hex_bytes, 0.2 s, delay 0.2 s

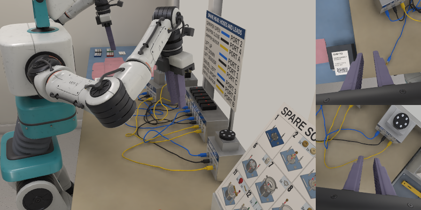R 65 396 853, 16 98 12, 62 0 -79, 23. L -219 397 1491, 19 98 3, 17 0 -98, 23. Base. Camera 1497, 0 43 90, 100 -1 0

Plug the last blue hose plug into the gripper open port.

800800800800800800D16805801801800800800D1D81B801756
